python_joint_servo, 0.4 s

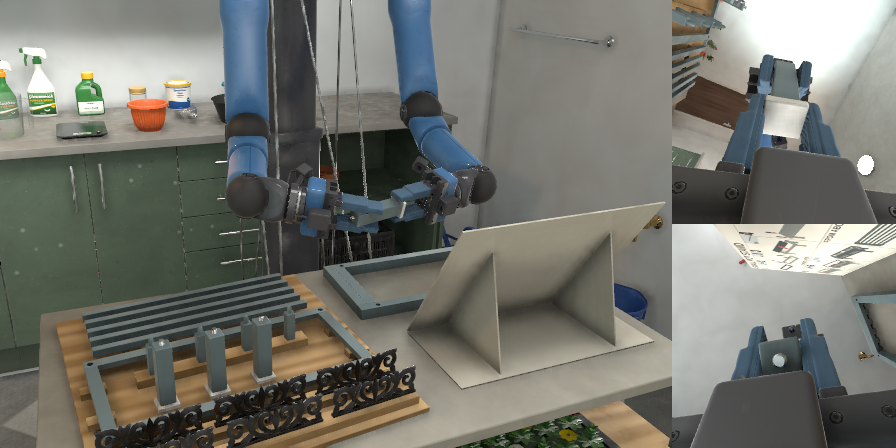R joints 25 7 84 80 -85 15, 552 -198 1086, 50 85 -17, -27 -2 -96, 29. L joints -16 17 64 94 -68 6, 534 -131 1089, 10 -99 1, 26 4 96, 33. Torso joints 845. Base. Camera 1412 -826 1492, -78 50 -37, 53 85 2
right.servo_j([0.444, 0.119, 1.474, 1.402, -1.483, 0.262])
right.gripper.move(0.029)
left.servo_j([-0.282, 0.296, 1.122, 1.642, -1.195, 0.098])
left.gripper.move(0.033)
torso.move(0.845)
base.move(0.000, 0.000, 0.000)

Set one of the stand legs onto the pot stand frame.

right.servo_j([0.445, 0.119, 1.476, 1.397, -1.485, 0.259])
right.gripper.move(0.048)
left.servo_j([-0.283, 0.295, 1.124, 1.643, -1.191, 0.099])
left.gripper.move(0.000)
